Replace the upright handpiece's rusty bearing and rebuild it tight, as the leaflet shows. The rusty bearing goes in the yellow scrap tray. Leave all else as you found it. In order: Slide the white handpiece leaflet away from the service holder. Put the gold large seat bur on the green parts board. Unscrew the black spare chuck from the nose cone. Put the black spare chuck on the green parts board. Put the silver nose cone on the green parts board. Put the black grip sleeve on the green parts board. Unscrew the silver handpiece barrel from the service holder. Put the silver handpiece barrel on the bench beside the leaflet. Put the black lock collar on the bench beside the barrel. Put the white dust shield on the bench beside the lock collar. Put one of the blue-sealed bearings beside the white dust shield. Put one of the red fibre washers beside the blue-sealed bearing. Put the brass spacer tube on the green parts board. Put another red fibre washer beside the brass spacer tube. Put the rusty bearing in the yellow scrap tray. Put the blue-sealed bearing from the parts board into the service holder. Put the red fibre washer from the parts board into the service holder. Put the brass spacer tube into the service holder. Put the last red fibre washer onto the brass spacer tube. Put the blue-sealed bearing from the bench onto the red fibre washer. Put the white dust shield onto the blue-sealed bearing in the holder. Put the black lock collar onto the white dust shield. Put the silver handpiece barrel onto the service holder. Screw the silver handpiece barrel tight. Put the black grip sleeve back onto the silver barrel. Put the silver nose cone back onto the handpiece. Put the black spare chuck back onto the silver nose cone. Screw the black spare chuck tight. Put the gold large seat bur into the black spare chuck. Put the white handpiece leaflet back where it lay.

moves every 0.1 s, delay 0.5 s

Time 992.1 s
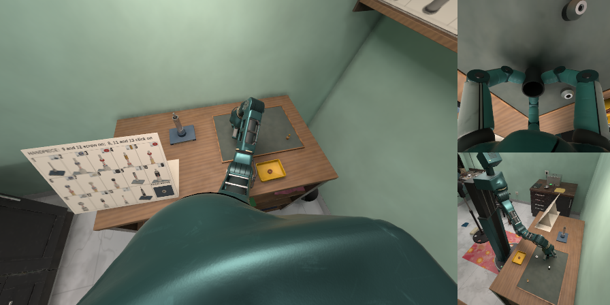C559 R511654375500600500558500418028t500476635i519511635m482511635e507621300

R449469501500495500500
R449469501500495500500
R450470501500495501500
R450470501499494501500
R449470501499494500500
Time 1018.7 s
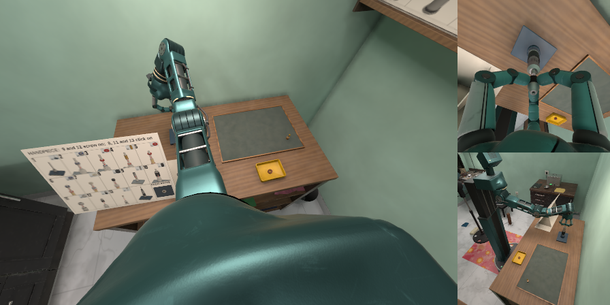C559 R436620378500600500596500527014t500484636i513507635m487508636e471582322

R500505499
R499510499
R500511499
R500508499
R501507499
R500506498500500499500t500505498i493495495m508494494
R501504498i493495495m508494494
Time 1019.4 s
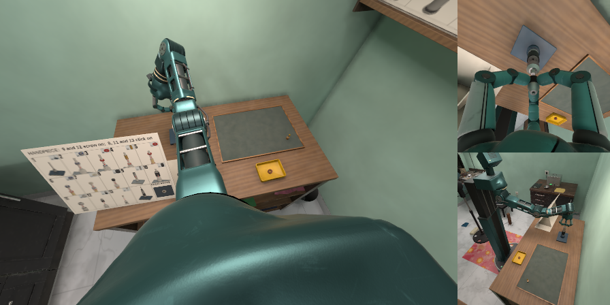C559 R436621378500600500596500527014t500484636i513507635m487508636e471583321

R501501499500500500500m508494494
R501501499t500505497i493495495m508494494
Rt500506496i492494494m509493493
R501501499500504500500t500508495i490493492m511492491
R501501499500522500500i489493492m511492491
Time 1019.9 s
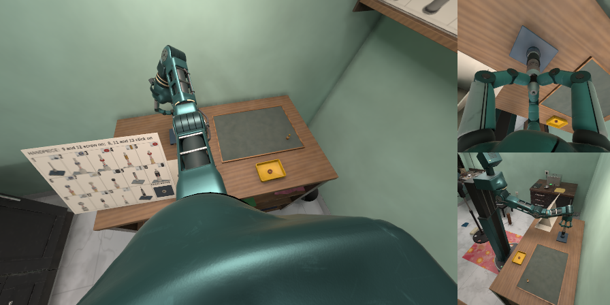C559 R436625378501600500596499527014t500484636i513507635m487508636e470584321

R501501499500542500500i489493492m511492491
R501501499500553500500m511492491
R501501499500556500500m511492491
R501501499500557500500m511492491
R501501499501553500500m511492491
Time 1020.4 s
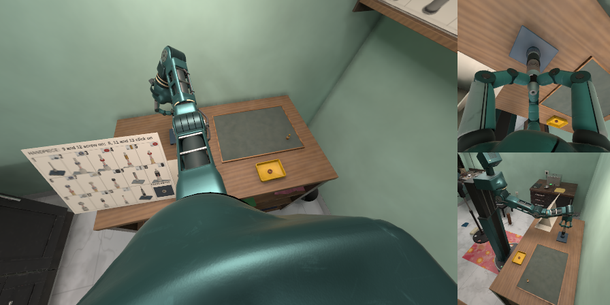C559 R436625378501600500598499522014t500484636i513507635m487508635e471587320

R500500499501535500500i490493492m511492491
Ri490493492m511492491
Ri489493492m511492491
Rt500506497i491494494m509493493
Rt500505497i493495495m507494495
